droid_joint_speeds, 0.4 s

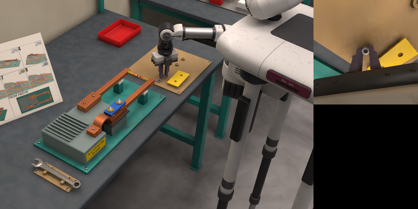R joints 70 89 -90 115 -91 91 -112, 676 -96 876, 0 0 -100, -39 -92 0, 16. Torso joints 623. Base. Camera -378 1173 2044, 50 -59 -63, -73 -68 5

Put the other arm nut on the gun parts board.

[0.01, -0.02, -0.04, 0.00, -0.04, -0.03, 0.00, 0.74, 0.000, 0.000, 0.000, 0.000]
